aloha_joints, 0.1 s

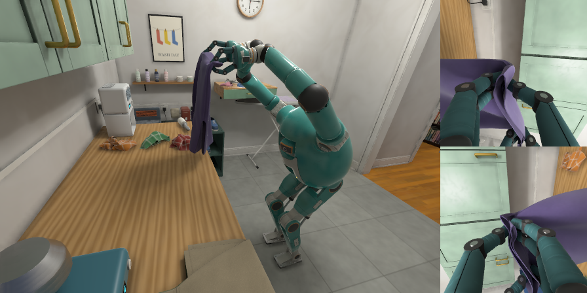R joints 152 52 -64 89 50 -89 -117, 603 -61 1407, 99 0 -14, -14 0 -99, 0, tips 0 -12 146, 12 3 147, -12 3 146. L joints 154 55 -70 92 -128 86 67, 607 61 1387, 99 0 -14, 14 0 99, 0, tips 0 -5 141, 12 -22 146, -12 -21 145. Torso joints 372. Base. Camera 798 896 1433, -24 -86 -44, -97 25 3
[2.688, 0.958, -1.226, 1.606, -2.238, 1.498, 1.174, 0.00, 0.000, -0.005, 0.141, 0.012, -0.022, 0.146, -0.012, -0.021, 0.145, 2.655, 0.916, -1.113, 1.547, 0.864, -1.554, -2.050, 0.00, 0.000, -0.012, 0.146, 0.012, 0.003, 0.147, -0.012, 0.003, 0.146, 0.372, 0.000, 0.000, 0.000]

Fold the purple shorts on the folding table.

[2.687, 0.959, -1.225, 1.608, -2.239, 1.498, 1.173, 0.00, 0.000, -0.024, 0.128, 0.012, -0.003, 0.139, -0.012, -0.004, 0.139, 2.655, 0.917, -1.112, 1.548, 0.863, -1.553, -2.049, 0.00, 0.000, 0.017, 0.129, 0.012, -0.019, 0.135, -0.012, -0.017, 0.134, 0.372, 0.000, 0.000, 0.000]
